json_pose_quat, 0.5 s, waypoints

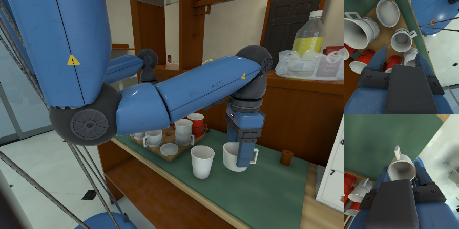R 362 -338 140, 0 -1 -100, -75 -66 1, 70. L 366 10 141, 1 0 -100, -77 64 -1, 82. Base. Camera -3 -444 393, 68 63 -38, 67 -74 -2
{"right": {"position": [0.362, -0.338, 0.140], "rotation": [0.006, 0.912, -0.411, 0.002], "gripper": 0.070}, "left": {"position": [0.366, 0.010, 0.141], "rotation": [0.005, -0.422, 0.907, -0.002], "gripper": 0.082}, "base": [0.000, 0.000, 0.000]}

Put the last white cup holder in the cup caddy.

{"right": {"position": [0.362, -0.210, 0.146], "rotation": [0.002, 0.687, -0.727, 0.002], "gripper": 0.065}, "left": {"position": [0.413, 0.098, 0.141], "rotation": [0.001, -0.690, 0.724, 0.001]}}
